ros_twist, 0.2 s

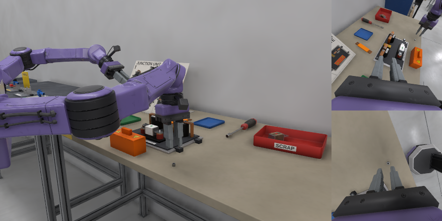R 573 -253 76, 0 -8 -100, -100 -3 1, 22. L 595 193 207, 44 -69 -57, -85 -53 0, 22. Base. Camera 184 -936 381, 45 86 -25, 88 -47 -2

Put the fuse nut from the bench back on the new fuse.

right_twist: {linear: {x: -0.027, y: 0.010, z: -0.025}, angular: {x: 0.19, y: 0.03, z: 0.78}}
right_gripper: {position: 0.022}
left_twist: {linear: {x: 0.000, y: 0.000, z: 0.000}, angular: {x: 0.00, y: 0.00, z: 0.00}}
left_gripper: {position: 0.022}
cmd_vel: {linear: {x: 0.000, y: 0.000}, angular: {z: 0.00}}
